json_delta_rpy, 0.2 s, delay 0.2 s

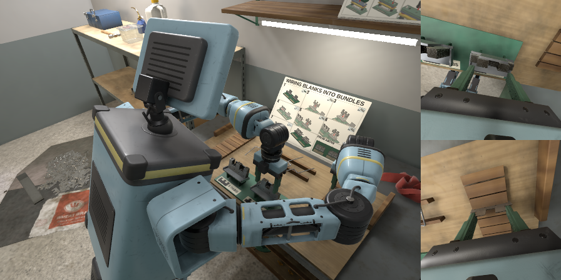R 617 -299 62, 0 0 -100, 12 -99 0, 64. L 395 -130 108, -12 -1 -99, 11 -99 0, 71. Base. Camera -71 -578 800, 39 70 -60, 83 -55 -10

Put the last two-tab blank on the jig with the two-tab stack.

{"right": {"position": {"x": -14.2, "y": 10.4, "z": 33.8}, "rotation": {"roll": -0.1, "pitch": 0.3, "yaw": 0.0}, "grip": 0.50}, "left": {"position": {"x": 21.0, "y": 22.5, "z": 15.7}, "rotation": {"roll": -1.2, "pitch": -1.6, "yaw": 0.0}, "grip": 0.35}}
